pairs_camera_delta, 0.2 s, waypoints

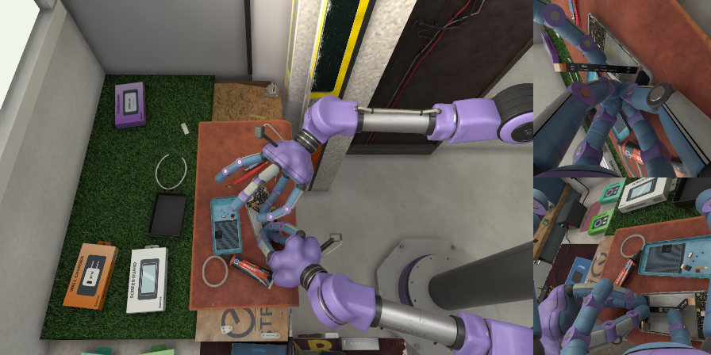R -32 68 805, -64 77 6, 25 13 96, 195, tips 0 -110 179, 109 0 179, 0 110 179, -30 0 179. L 4 146 883, -50 -36 79, 80 16 58, 0, tips 0 7 179, 10 -1 180, 0 -9 179, -10 -1 180. Camera 891, 2 -42 -91

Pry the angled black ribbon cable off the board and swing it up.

R: position x=+8 y=-9 z=-5 rotation rx=-4.0 ry=-3.1 rz=+1.4 thumb thumb_x=+0 thumb_y=+0 thumb_z=+0 index index_x=+0 index_y=+0 index_z=+0 middle middle_x=+0 middle_y=-1 middle_z=+0 ring ring_x=+0 ring_y=+0 ring_z=+0 | L: position x=+4 y=+2 z=-11 rotation rx=+0.3 ry=-0.2 rz=+0.1 thumb thumb_x=+0 thumb_y=-30 thumb_z=-22 index index_x=-43 index_y=+1 index_z=-36 middle middle_x=+0 middle_y=+42 middle_z=-34 ring ring_x=+43 ring_y=+1 ring_z=-35
